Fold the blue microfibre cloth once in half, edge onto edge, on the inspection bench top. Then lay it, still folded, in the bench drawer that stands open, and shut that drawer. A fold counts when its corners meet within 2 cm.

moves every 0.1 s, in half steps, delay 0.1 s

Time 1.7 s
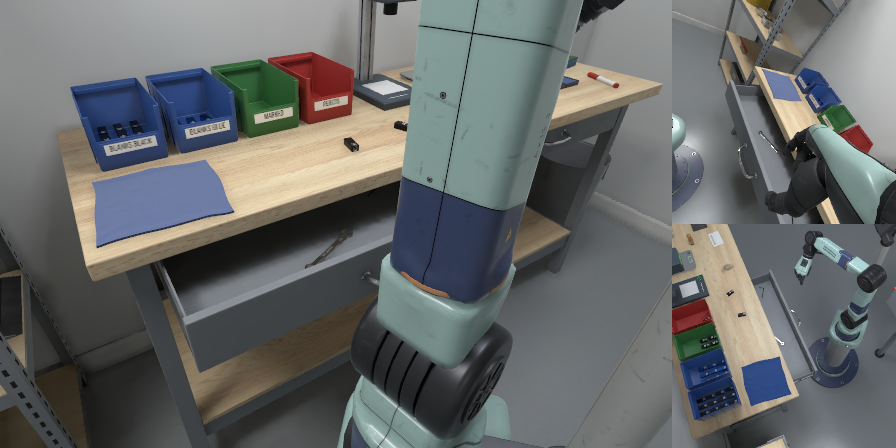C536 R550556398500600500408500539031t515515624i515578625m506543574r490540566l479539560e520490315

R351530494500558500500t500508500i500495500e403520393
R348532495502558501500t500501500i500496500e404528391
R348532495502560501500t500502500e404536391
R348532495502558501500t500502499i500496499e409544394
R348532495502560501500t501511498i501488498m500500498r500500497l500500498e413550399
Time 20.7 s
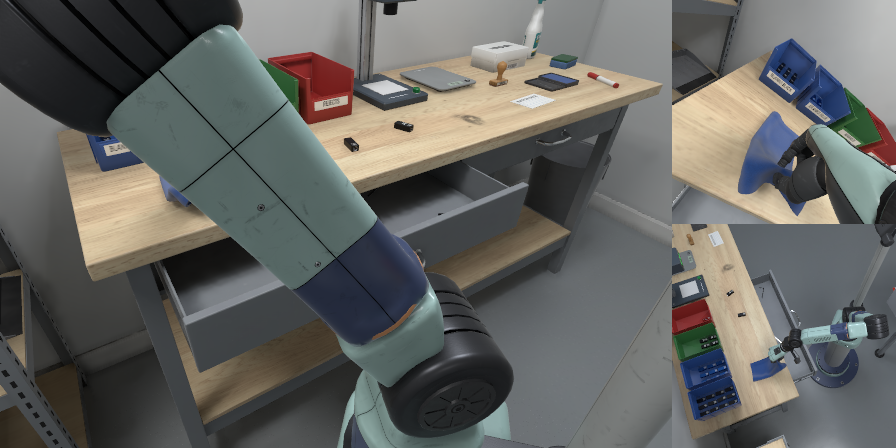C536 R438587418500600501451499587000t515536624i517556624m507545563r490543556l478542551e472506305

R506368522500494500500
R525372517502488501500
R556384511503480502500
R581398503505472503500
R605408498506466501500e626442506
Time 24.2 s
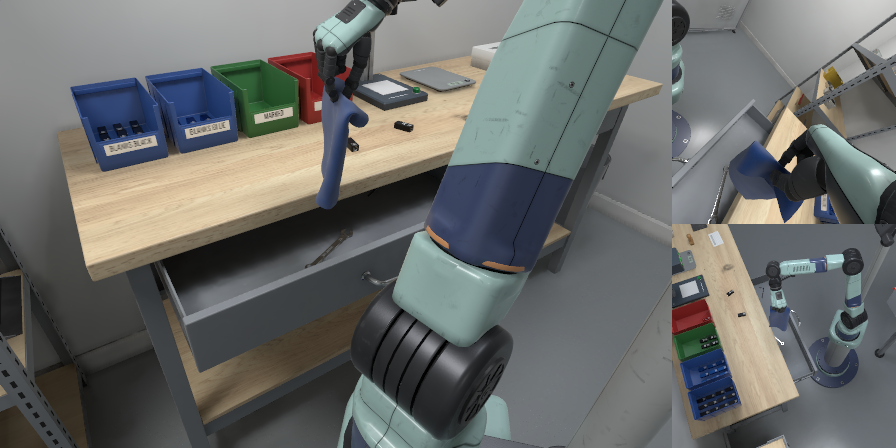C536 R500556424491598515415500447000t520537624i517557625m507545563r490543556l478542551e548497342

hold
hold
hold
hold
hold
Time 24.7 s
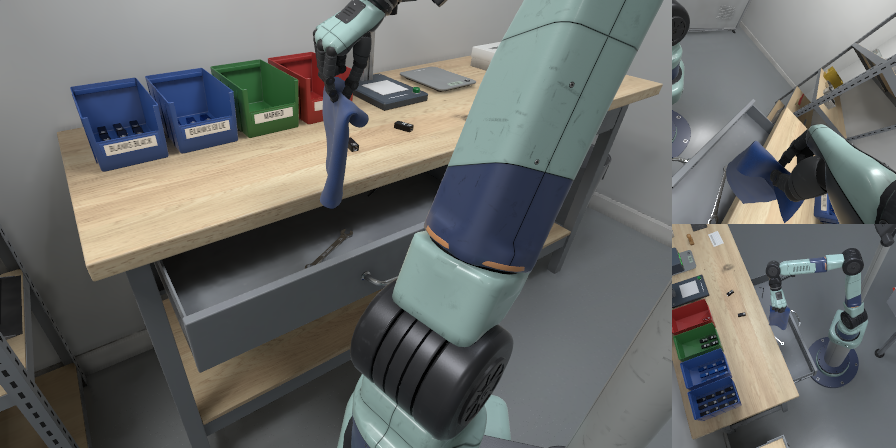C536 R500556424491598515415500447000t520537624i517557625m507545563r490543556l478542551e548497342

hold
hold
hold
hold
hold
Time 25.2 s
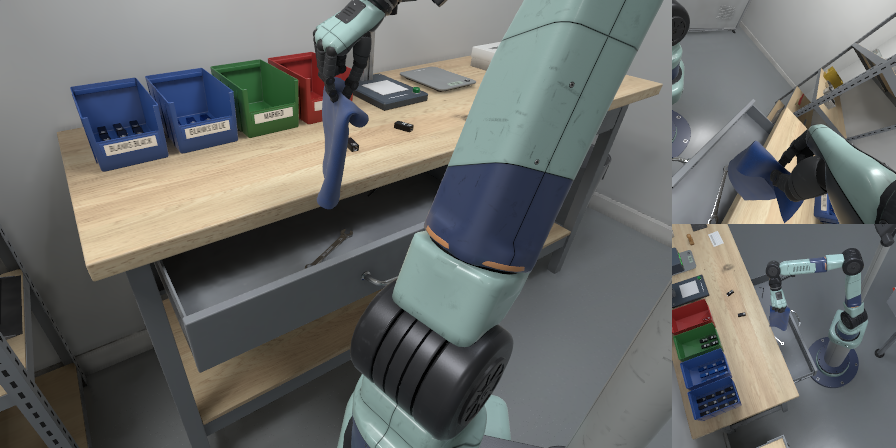C536 R500556424491598515415500447000t520537624i517557625m507545563r490543556l478542551e548497342

hold
hold
hold
hold
hold
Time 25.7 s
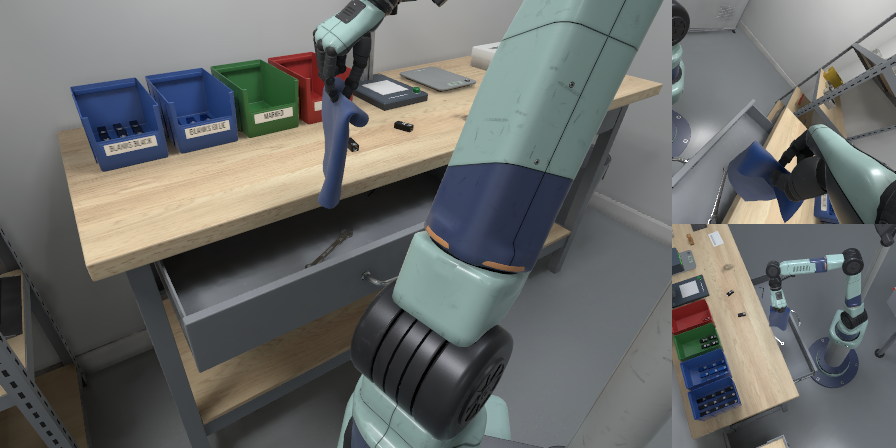C536 R500556424491598515415500447000t520537624i517557625m507545563r490543556l478542551e548497342

hold
hold
hold
hold
hold
R502510501
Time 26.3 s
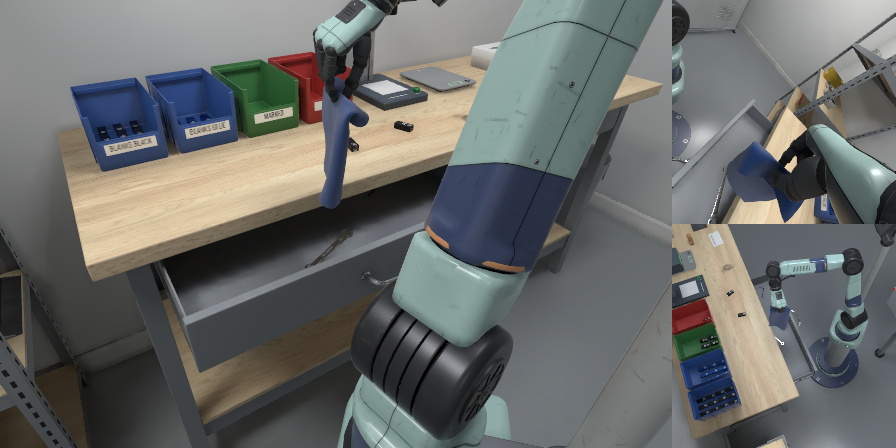C536 R500556424491598515415500447000t520537624i517557625m507545563r490543556l478542551e548497342

R502522501
R503544502
R505566503500498500500
R507588504
R507606504
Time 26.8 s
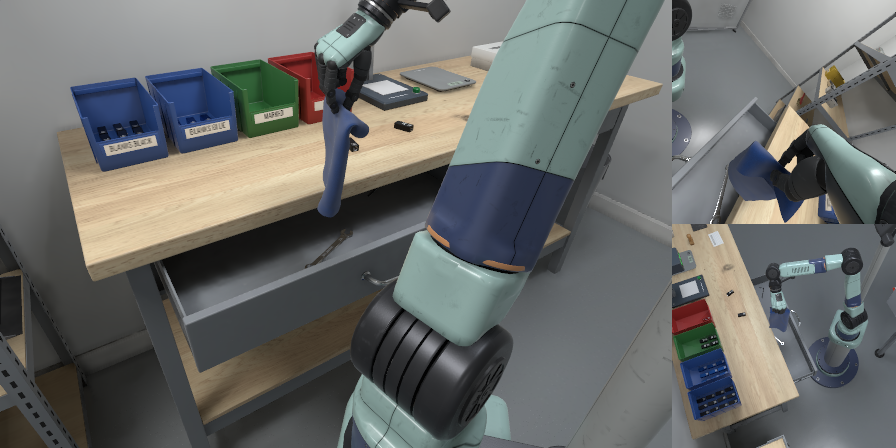C536 R501566424490598514416500446000t520537624i517557625m507545563r490543556l478542551e550498344

R509614505
R510618506
R519614511e537528540
R525610517e541534545
R537602524e545538547
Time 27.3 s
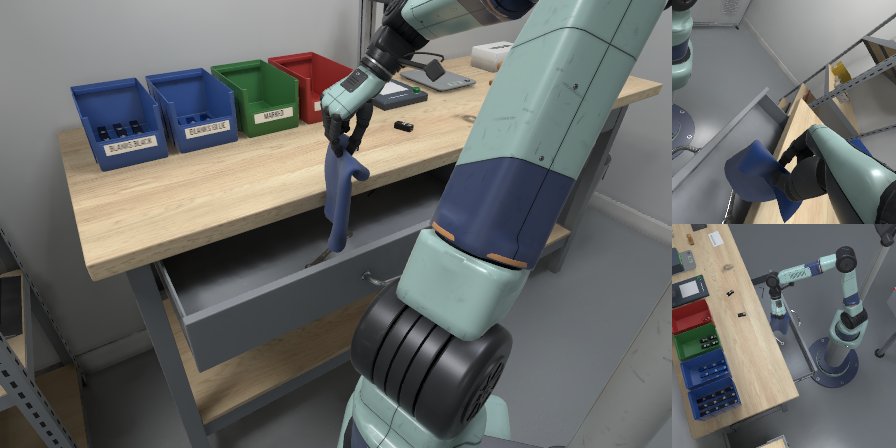C536 R504586426490598514416500446000t520537624i517557625m507545563r490543556l478542551e555502351

R546596529
R556588535
R561584538
R565580540
R565578543
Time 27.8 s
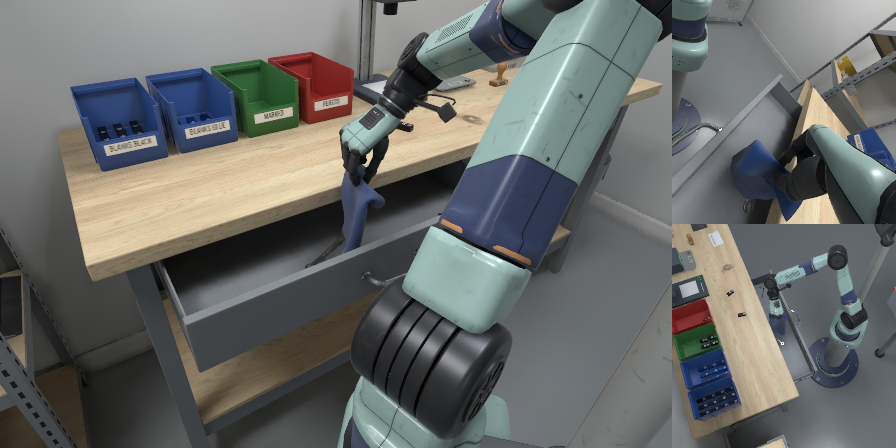C536 R513603432490598514416499446000t520537624i517557625m507545563r490543556l478542551e563511361

R567576544
R569576545
R569576545
R570576543
R572574544
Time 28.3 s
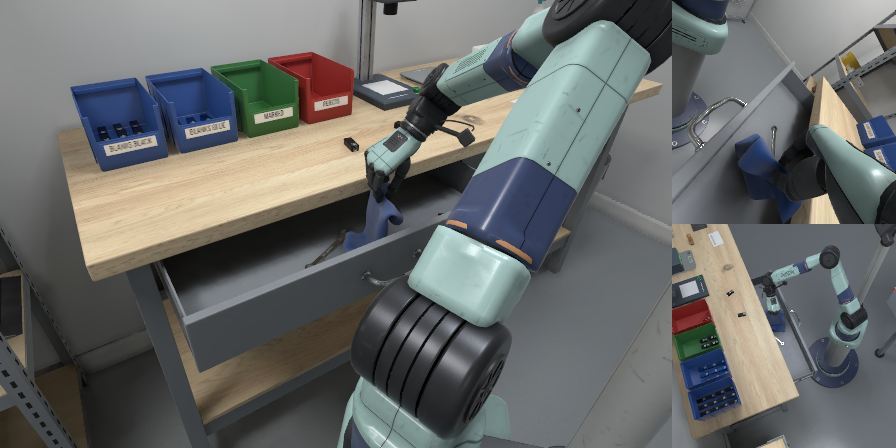C536 R526617441490598514416499446000t520537624i517557625m507545563r490543556l478542551e570521370

R573572545
R572570547
R572568547
R569564545
R567558541
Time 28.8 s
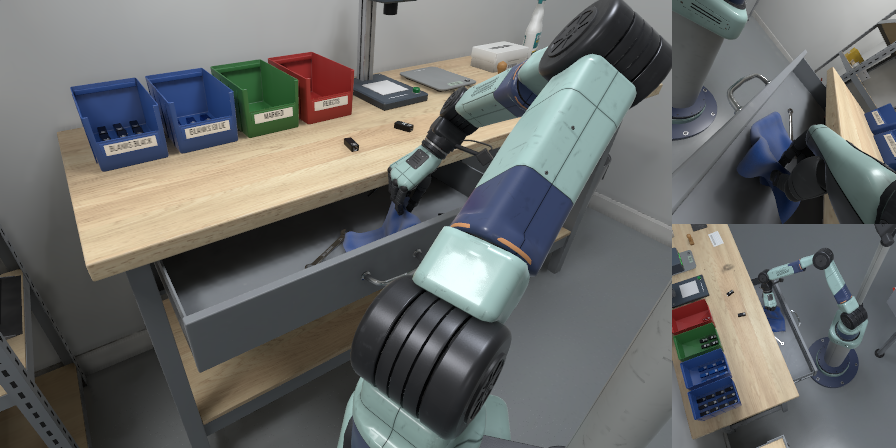C536 R540631449490598514416499446000t520537624i517557625m507545563r490543556l478542551e575533377

R561548538
R556538535
R549528531
R542522527
R532516521
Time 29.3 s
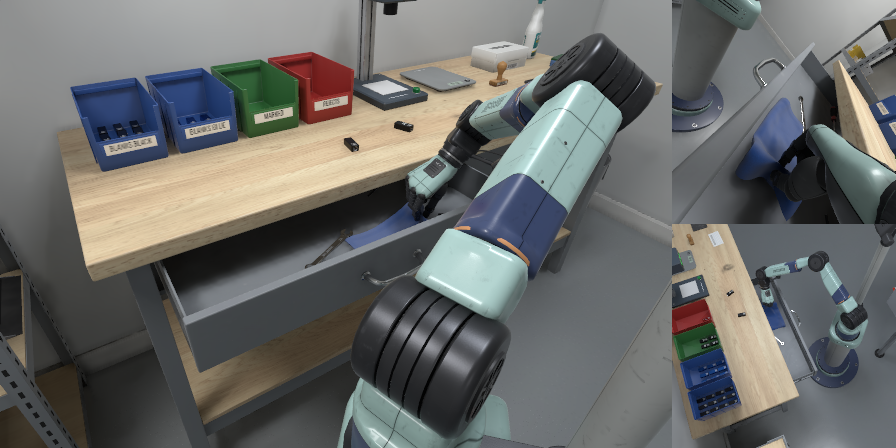C536 R551638456490598514416500446000t520537624i517557625m507545563r490543556l478542551e578543383

R523510516
hold
hold
R502500501
hold
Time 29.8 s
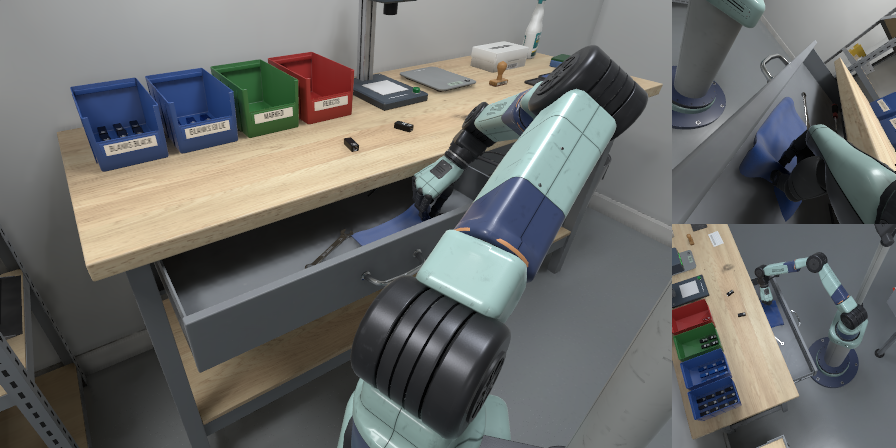C536 R553639458490598515416500446000t520537624i516557625m507545563r490543557l478542551e578545384

hold
Rt496512495i501487495m500500501r499500501
Rt496501498i500498498m500501503r500498503l501498502
Rt495489500i499511500m500499508r500498505l500499505
Rt496485501i499515501m499499509r500498508l500498505
Rt497485501i499515501
Rt499493501i499507501m500499504r500500504l500500502
Ri500501500m500500502r500500502l501500502
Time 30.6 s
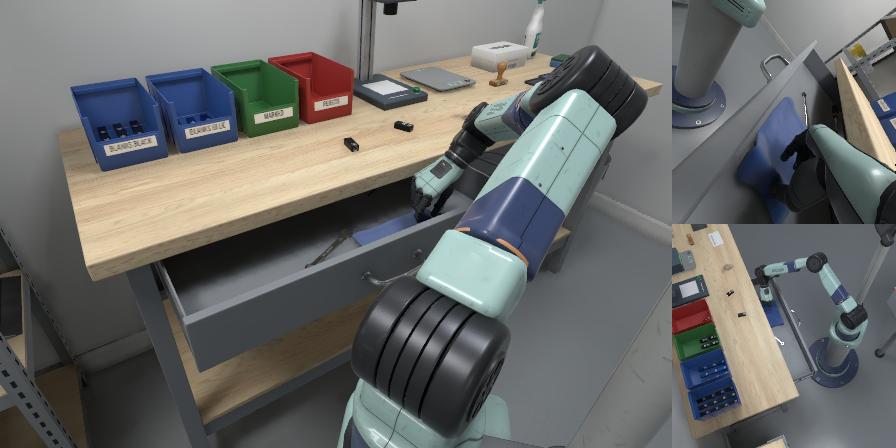C536 R553639458490598515416500446022t515521625i515573626m506543574r490540565l478539557e578545384

Rt500501500i500499500
R500498500l500500502
R500492500l500500502
R500480500
R501462498
R502442497t500499500i500501500
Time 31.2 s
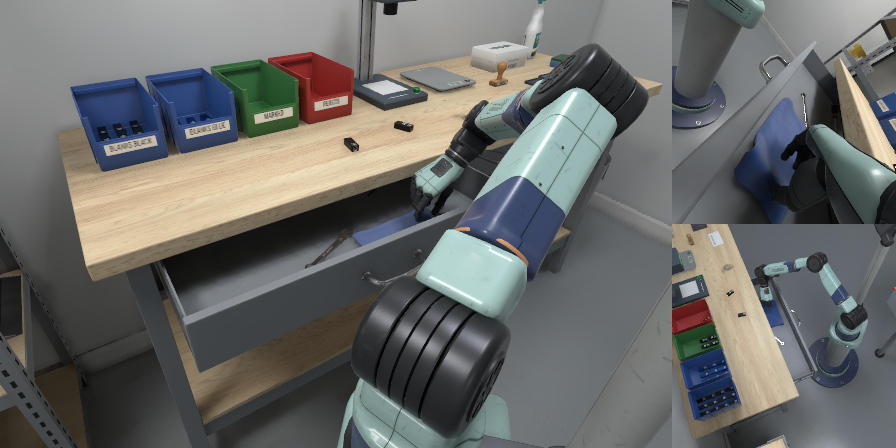C536 R553636458490598515416500446021t515522624i515572626m506544574r490540566l478539560e578544383

R501420494
R502402492t500497500i500502500
R503386488e493446464
R503384488t500496500i500503500
R501390487
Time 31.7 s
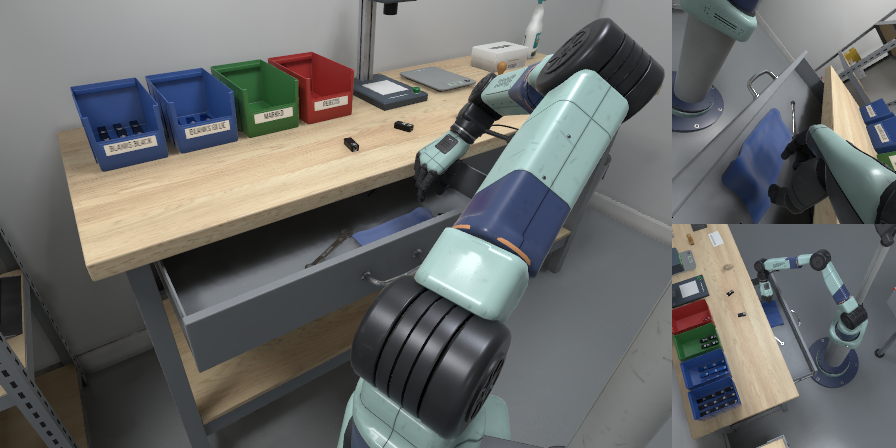C536 R553617456491598515416500446027t515518624i515576626m506544574r490540566l478539560e576535378

R500408488500500500500
R501430491
R501454494
hold
hold
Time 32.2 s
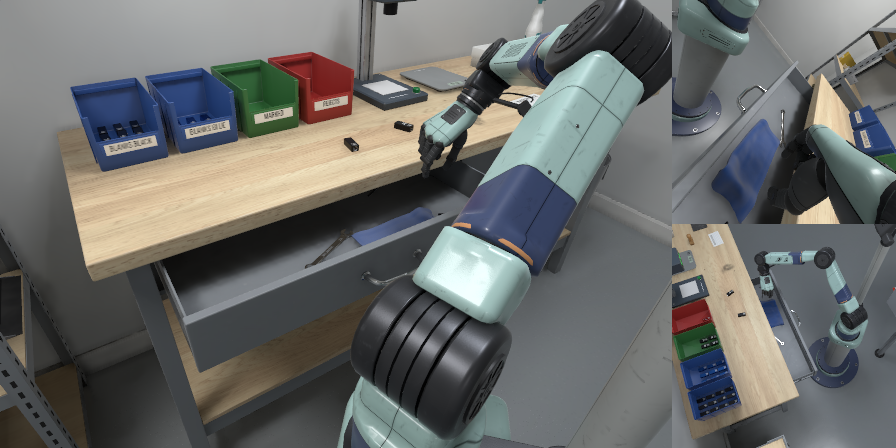C536 R554606454491598515416500446028t515517624i515577626m506544574r490540566l478539560e575529374

hold
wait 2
R493506496t500501500i499499500
R482514492t500502500i500499500
R461528480t500507499i500494499r500500499l500500499
R440542472t500501500i500499500r500501500l501500500
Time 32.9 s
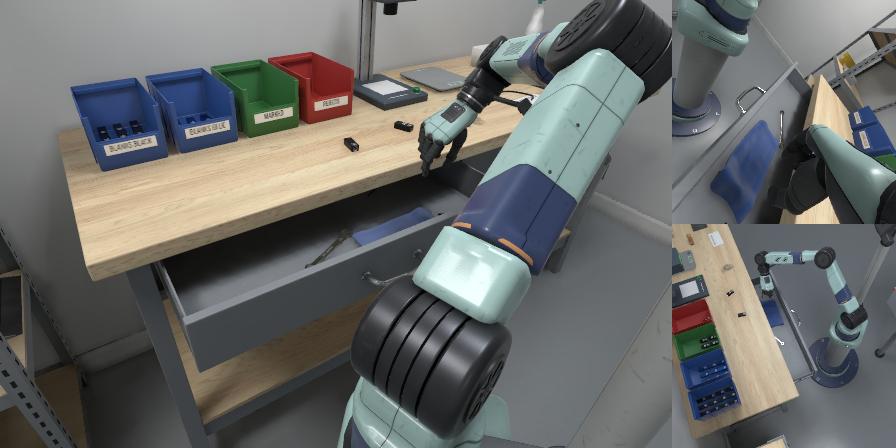C536 R551607453491598515416500446025t515519624i515575625m506544574r490540566l478539560e574528373

R421556461t500506499i500493499m500500499r500500499l500500499
R406566455t500499500i499500500m500500501r500500501l501500500
R401572452i500501500m500500501
R404576454i500502501m500500501
R416578461
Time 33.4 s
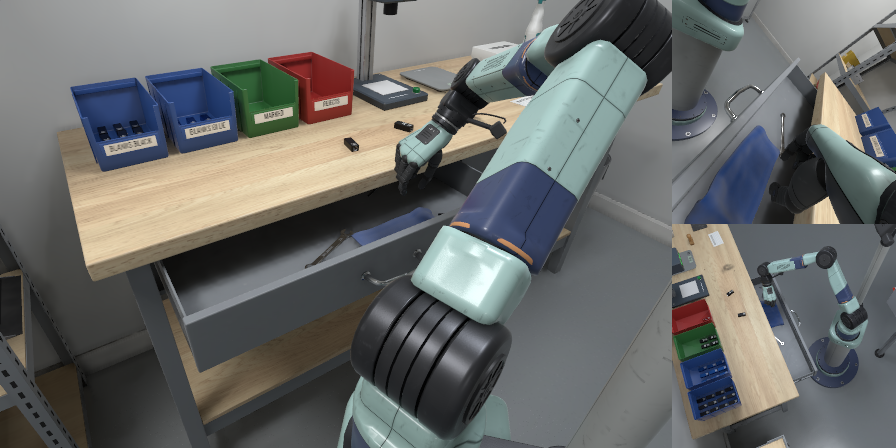C536 R537618446491598515416500446023t515521624i515573625m506544574r490540566l479539559e572525372

R430578469
R445574475
R457566482
R470550487
R481536493
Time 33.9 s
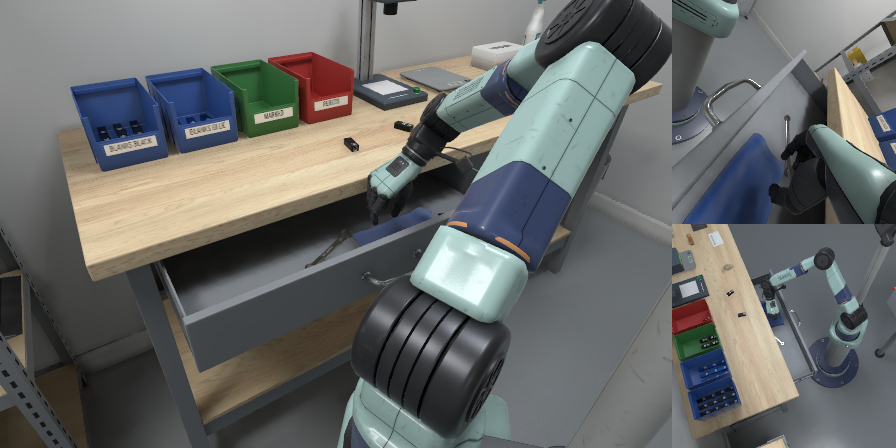C536 R524633441491598515416500446023t515520624i515574626m506544574r490540566l479539559e571528376

hold
hold
R498504499
hold
hold
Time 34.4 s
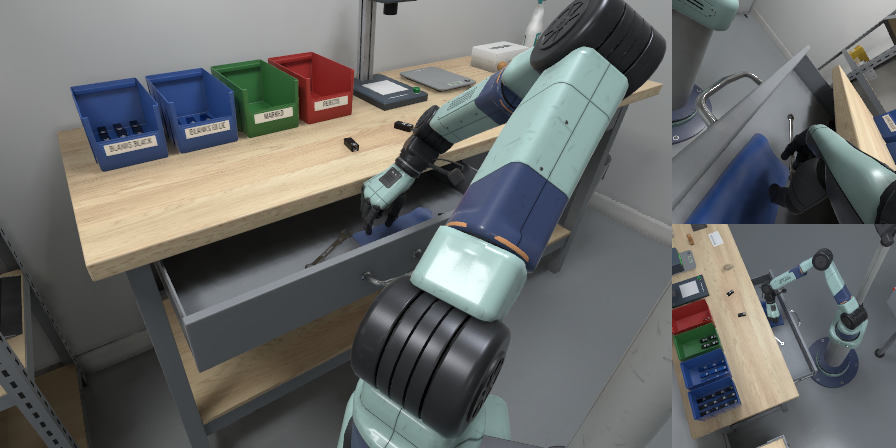C536 R523635440491598515416500446023t515520624i515574626m506544574r490540566l479539559e571529377

hold
R500512500
R501524498
R501536498
R499542497
R498540499
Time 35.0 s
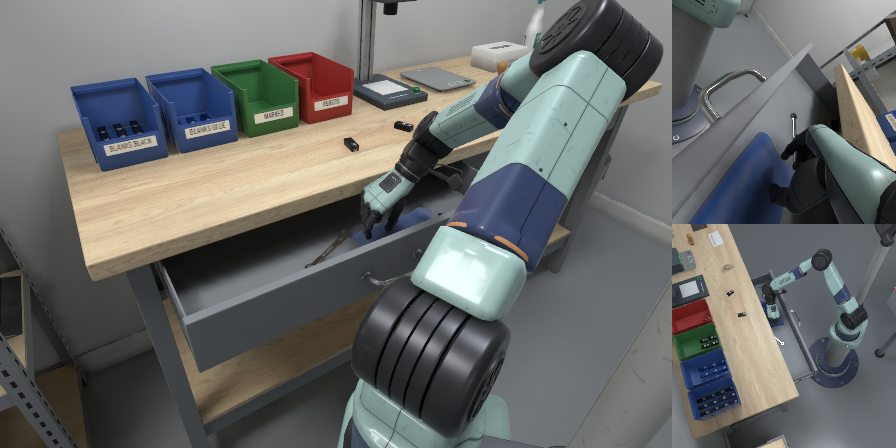C536 R523639440491598515416500446023t515520624i515574626m506544574r490540566l479539559e572531378

R498536499
R500528500
R500522500
Ri500500499
R500510500
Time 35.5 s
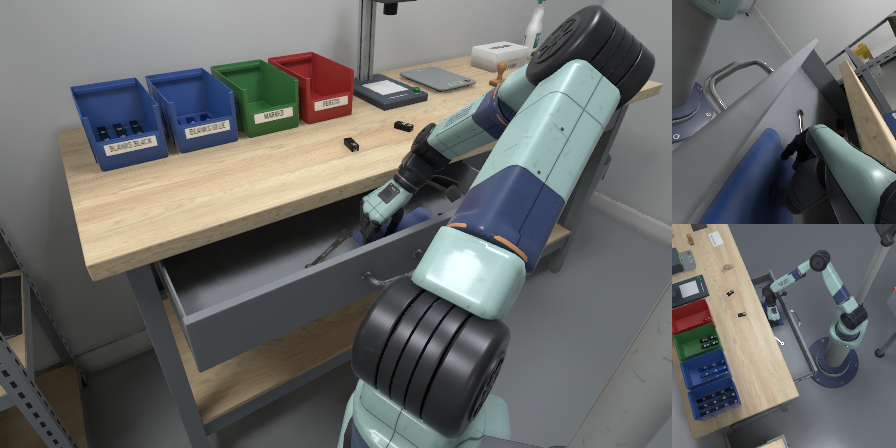C536 R523644440490598515416500446023t515520624i515573625m506544574r490540566l479539559e573534380

hold
Rt500504500i500496500
Ri500497501
Ri500497501
Rt501504500i500496500
R502510501i500495500
hold
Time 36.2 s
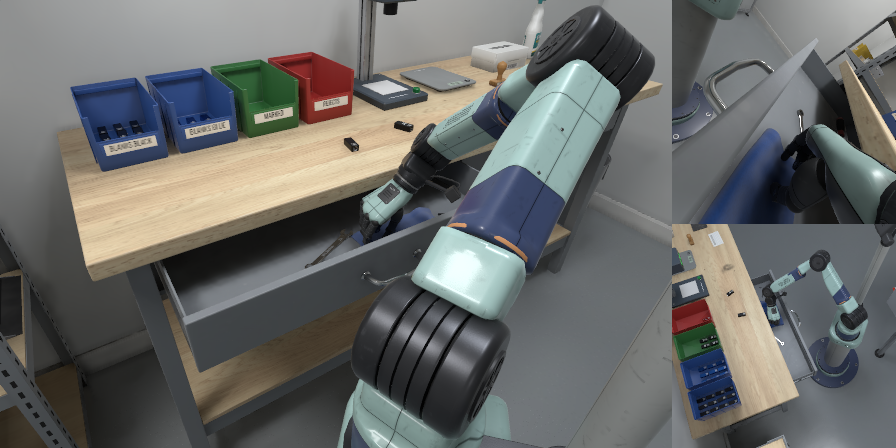C536 R523644440490598515416500446019t514524624i515571626m506544574r490540566l479539559e573534380

Ri501495499r500500499
Rt502510498i502488497m500500497r500500497l500500498
Rt502516496i503483495
Rt502515496i502485496m500500497r500500497l500500497
Rt501510498i501491498m500500497r500500497
Rt501508499m500500497r500500497l501500498
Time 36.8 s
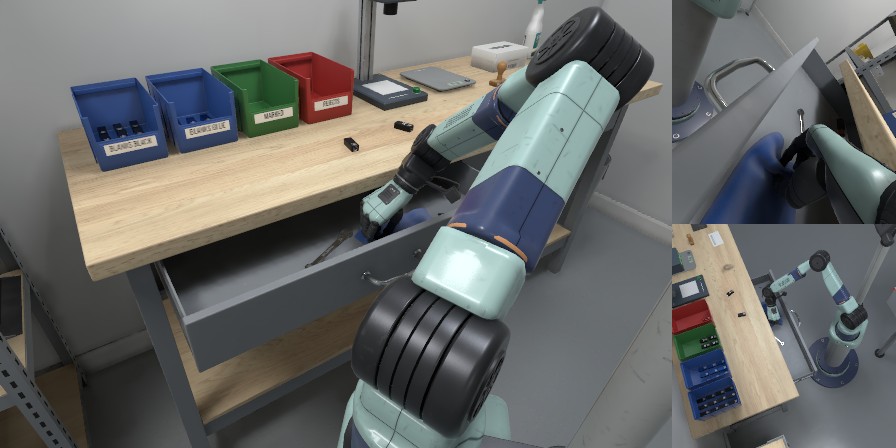C536 R523645440490598515416500446001t515534622i517557622m506543570r490540562l479539556e573534380

Rt501509498i501493498m500500497r500500497l501501498
Rt501510498i501492498m500500497r500500497l500501498
R500508500i501491498m500500497l500500498
Rt501510497m500500497r500501497l500500498
Rt502512497i502490497m500500497l500501498
